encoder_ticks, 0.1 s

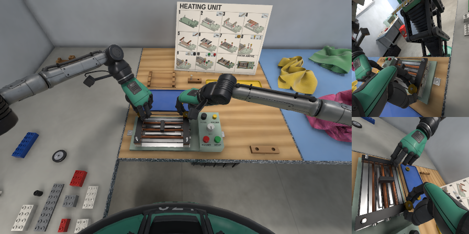R joints 63 44 -86 105 51 -45 23, 458 -41 863, 0 0 -100, 68 73 0, 24, tips 15 27 124, 24 65 126, 6 66 125, -9 40 66, -21 39 59. L joints 69 34 -82 68 110 -85 -105, 461 134 864, 0 0 -100, 69 73 0, 24, tips 15 -27 125, 23 -66 125, 6 -65 126, -10 -40 66, -21 -39 60. Torso joints 318. Base. Head 0 52. Camera 98 0 1363, 57 0 -82, 0 -100 0
2770,2544,1074,3248,2627,1531,2309,24,15,27,124,24,65,126,6,66,125,-9,40,66,-21,39,59,2834,2430,1118,2820,3301,1078,858,24,15,-27,125,23,-66,125,6,-65,126,-10,-40,66,-21,-39,60,318,0,0,2048,2047,2640

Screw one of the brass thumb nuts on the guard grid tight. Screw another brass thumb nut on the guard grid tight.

2763,2544,1079,3252,2605,1522,2339,17,15,30,124,24,63,126,6,64,125,-10,41,66,-21,39,59,2836,2424,1117,2810,3299,1066,841,19,15,-32,124,23,-64,125,6,-61,125,-10,-40,66,-21,-39,60,318,0,0,2048,2047,2640
